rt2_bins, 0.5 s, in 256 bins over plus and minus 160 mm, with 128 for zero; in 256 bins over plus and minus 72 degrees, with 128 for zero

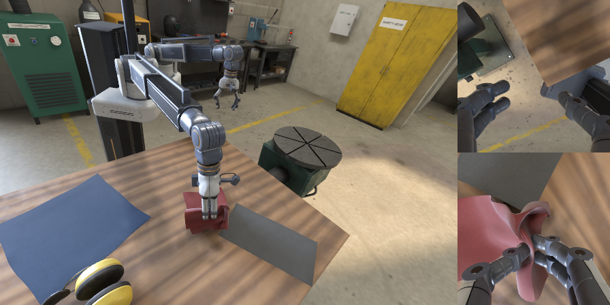R 490 -771 96, 12 -17 -98, 15 -97 19, 0, tips 0 -12 145, 12 4 146, -12 5 146. L 482 -188 172, 0 0 -100, -97 -25 0, 59, tips 0 39 146, 12 -37 147, -12 -37 147. Camera 500 -1153 609, 3 80 -60, 99 7 14

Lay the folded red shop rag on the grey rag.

0 151 126 133 119 128 147 255 128 128 128 128 128 128 128 128 128 128 128 128 128 128 128 136 128 128 128 128 128 128 128 128 128
